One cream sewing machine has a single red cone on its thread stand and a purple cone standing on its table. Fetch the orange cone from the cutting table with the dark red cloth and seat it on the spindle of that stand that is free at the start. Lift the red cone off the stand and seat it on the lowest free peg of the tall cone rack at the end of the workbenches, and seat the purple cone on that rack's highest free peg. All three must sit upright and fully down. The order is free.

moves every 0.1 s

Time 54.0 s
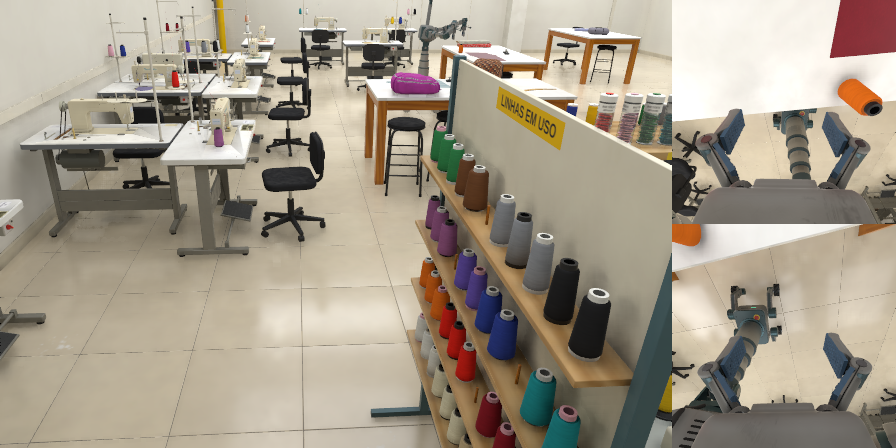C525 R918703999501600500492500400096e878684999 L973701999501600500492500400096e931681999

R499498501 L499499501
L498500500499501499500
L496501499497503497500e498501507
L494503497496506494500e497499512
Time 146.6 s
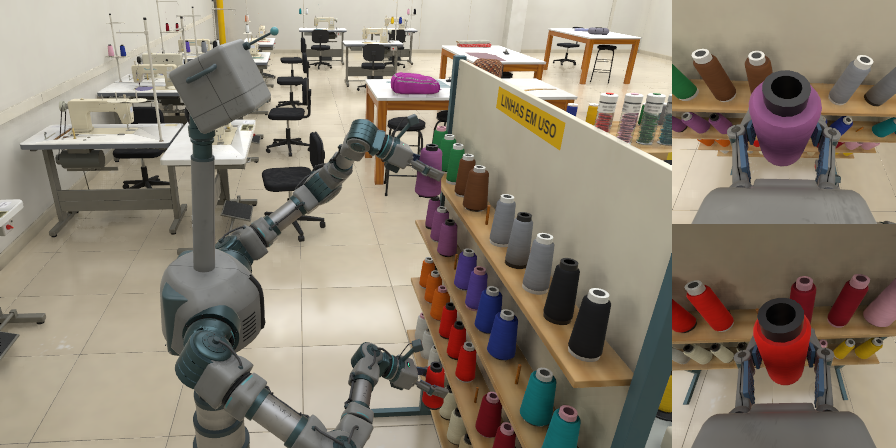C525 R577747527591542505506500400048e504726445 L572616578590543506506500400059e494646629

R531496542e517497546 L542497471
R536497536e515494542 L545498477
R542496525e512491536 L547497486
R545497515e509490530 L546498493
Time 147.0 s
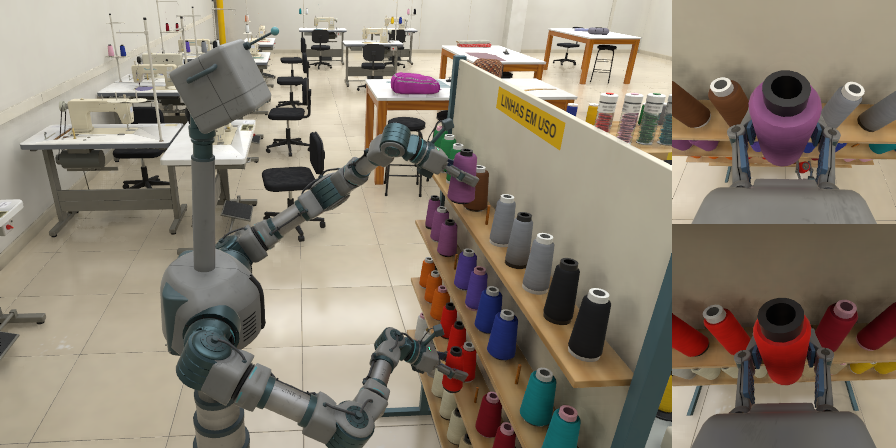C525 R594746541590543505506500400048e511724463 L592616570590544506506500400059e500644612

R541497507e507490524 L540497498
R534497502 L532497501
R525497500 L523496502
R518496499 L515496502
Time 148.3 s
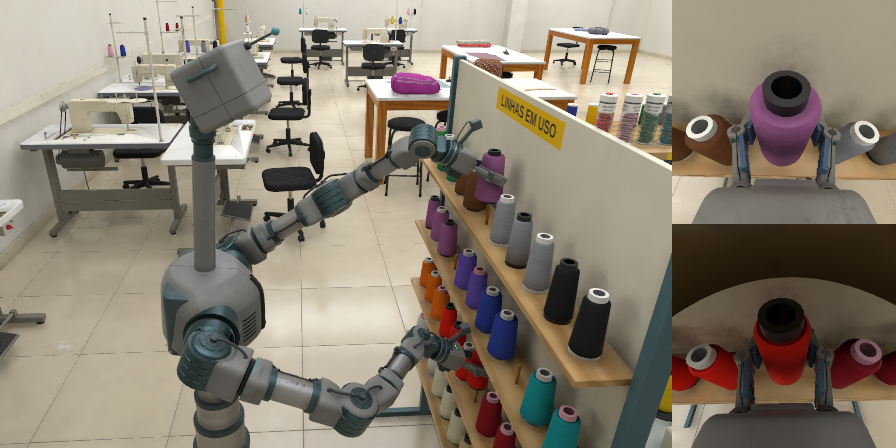C525 R609746542590542506506500400048e514720473 L607615570590542506507500400059e501642594

hold
hold
L497499499
R499499500 L497500499
R499503500 L498504499
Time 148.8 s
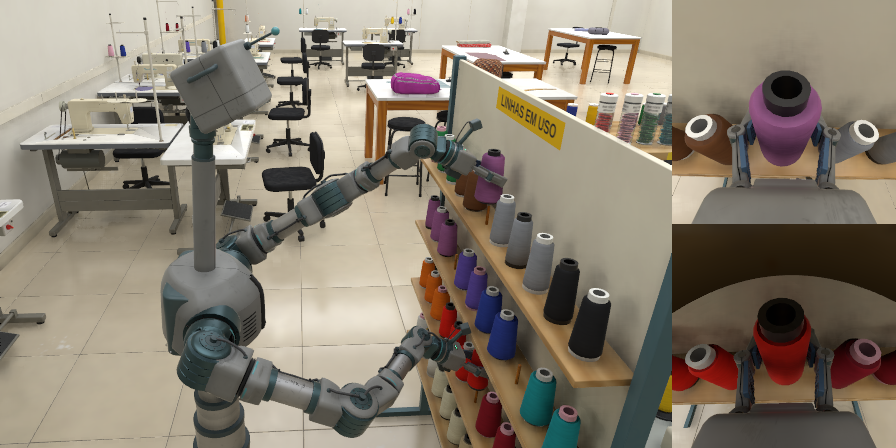C525 R609747542590542506506500400048e514720473 L607616570590542506507500400059e501642594

R500509501 L499509499
R500515501500499500500 L499515499
R499518501 L498519500
R498520500 L498522500
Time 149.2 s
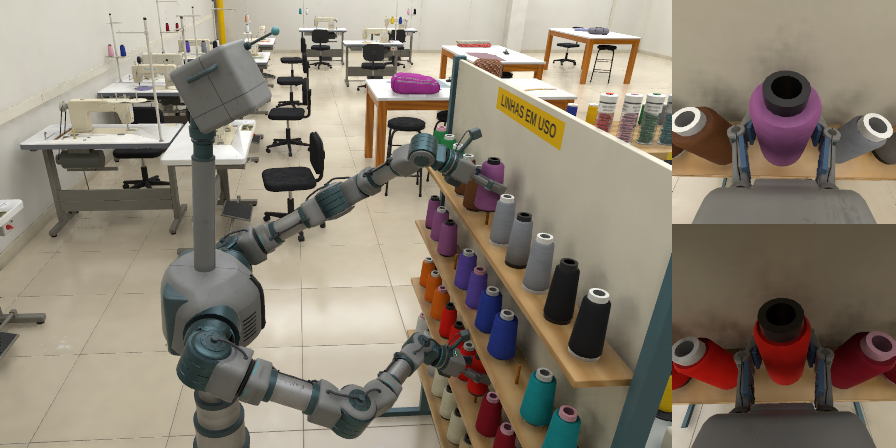C525 R610753542590543506507500400048e513723475 L608622569591542506507500400059e503647600

R498520500e497507508 L497521500
R499518499e498505508 L497518500
R499514499 L498515500
R498511500 L498511499
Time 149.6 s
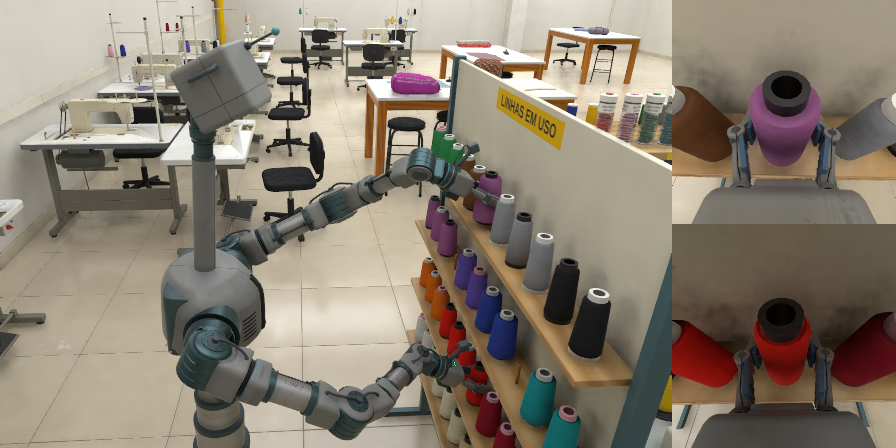C525 R610762542590542506507500400048e511726477 L607631569591542506507500400059e505653607

R498507500 L498507499e501503502
L497502500
R498500499 L498503500
hold
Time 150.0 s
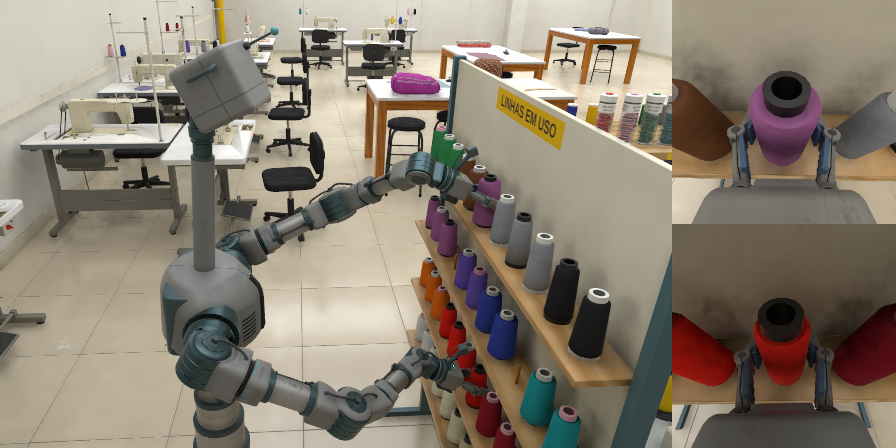C525 R610764542590542507507500400048e511727478 L607632569591541506507500400059e505653608

hold
R499498500500500500500 L499499500500500500500
hold
hold
hold
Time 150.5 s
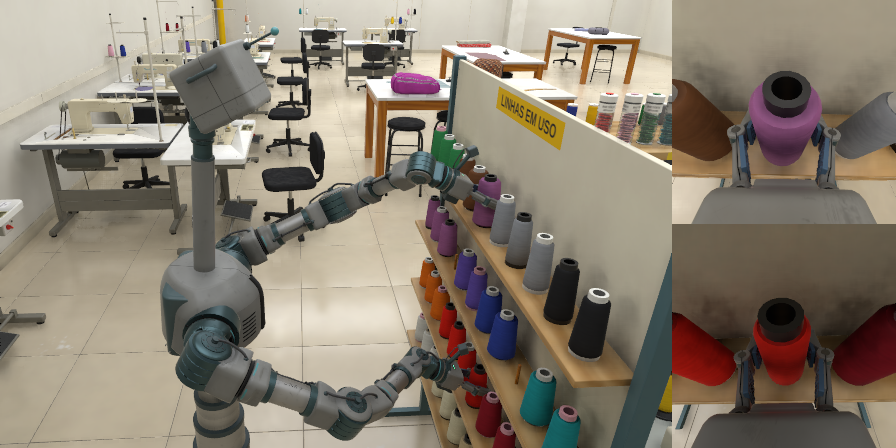C525 R610764542590542507507500400048e511727478 L607632569591542506507500400059e505653608

L498498500
hold
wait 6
R499498500500500500523 L498499500500500500522
hold
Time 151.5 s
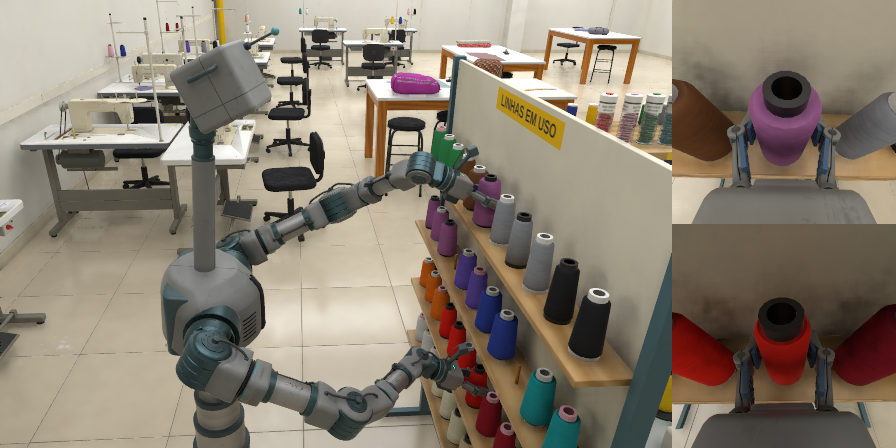C525 R610764543590542507507500400055e511726478 L607632569591542506507500400059e505653608

hold
hold
hold
hold
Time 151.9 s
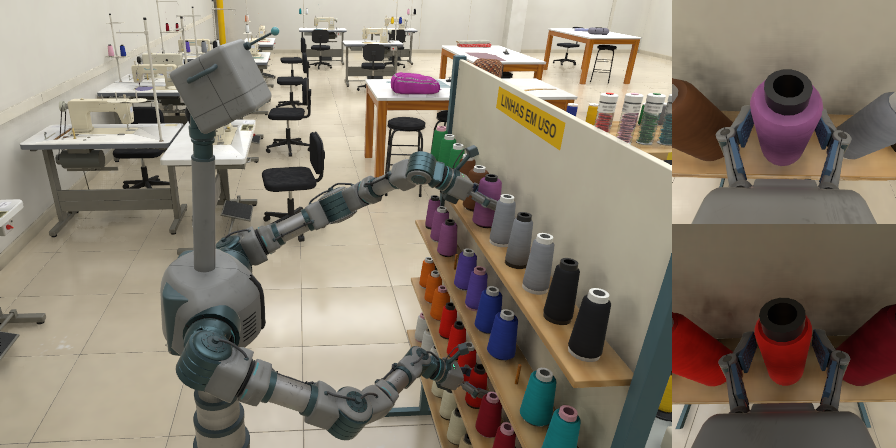C525 R610764543590542507507500400072e511726478 L607632570591542506507500400081e505653608

L498498499
hold
R498498499 L497498499
R492498498 L492500499
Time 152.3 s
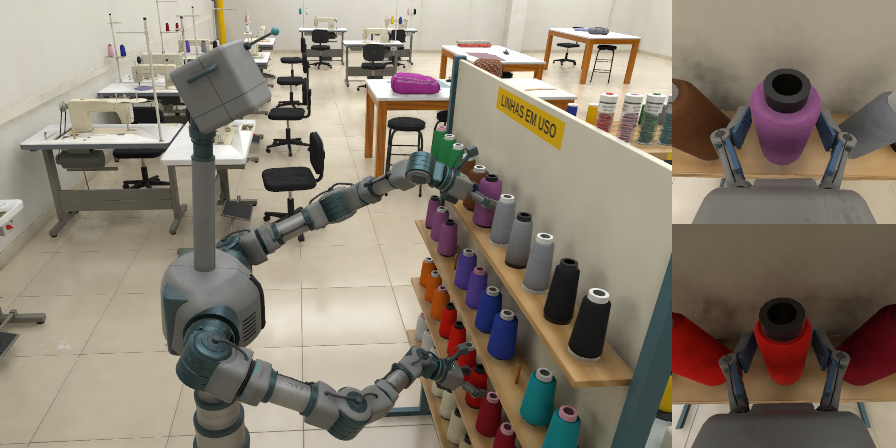C525 R610764542590542507507500400072e511726478 L607632569591542506507500400081e505653608

R484499497 L485501498500500501500
R476498497 L477498497
R470496497 L469495497
R462494497e495507481 L461493497
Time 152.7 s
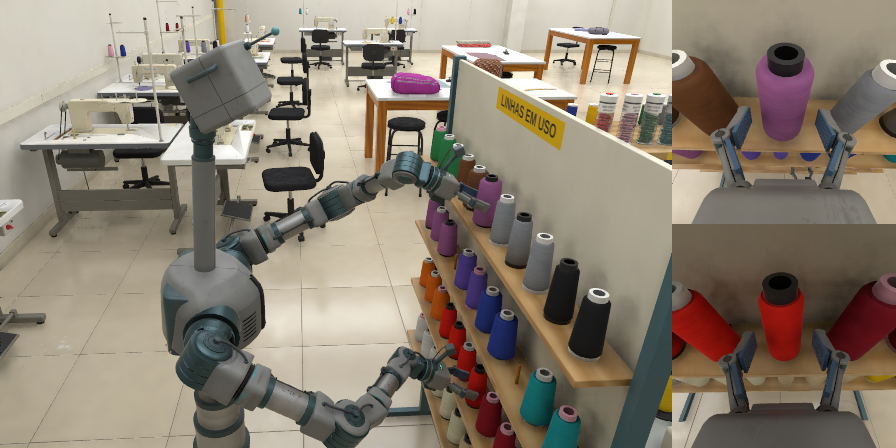C525 R599763541590542507507500400072e509730471 L596632568591542506507500400081e504654614

R456494497e494507480 L456493497
R453493497e493508481 L453492496
R453493496e492509484 L452492496
R457495496e492508488 L456493496
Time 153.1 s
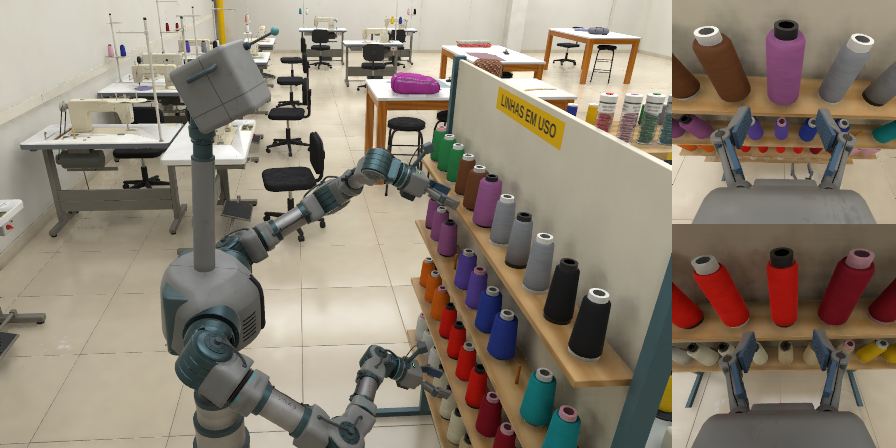C525 R579760540590542507508500400072e506733461 L577630567591542506506500400081e501653623

R463495497e494507491 L462493497
R470496498e496506495 L470495497
R478496498 L478496498501500501500
R487497499 L487497498
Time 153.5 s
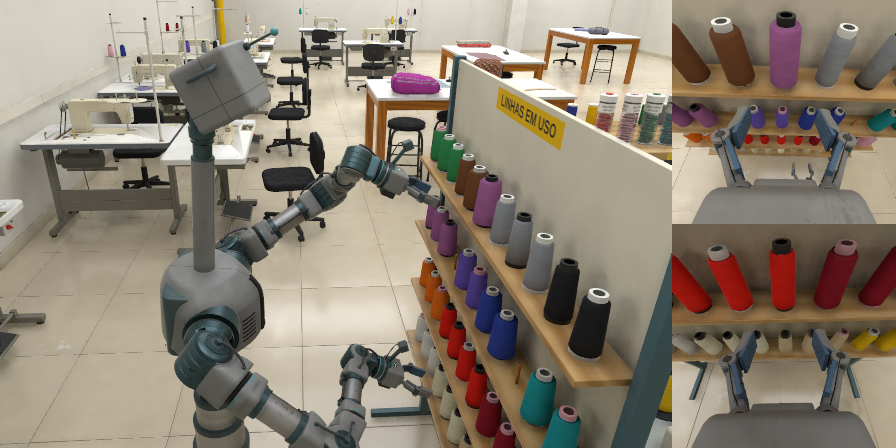C525 R568759539590542507507500400072e504735458 L566628566591542506506500400081e498651626

L494498499
hold
hold
hold
hold
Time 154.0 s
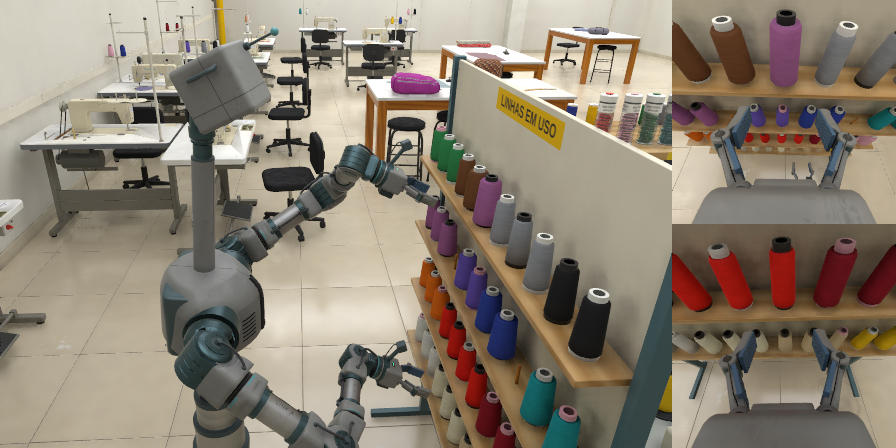C525 R567759539590542506507500400072e503736458 L565628566590542506506500400081e498650626

R499498501 L500498499
hold
hold
R499499500
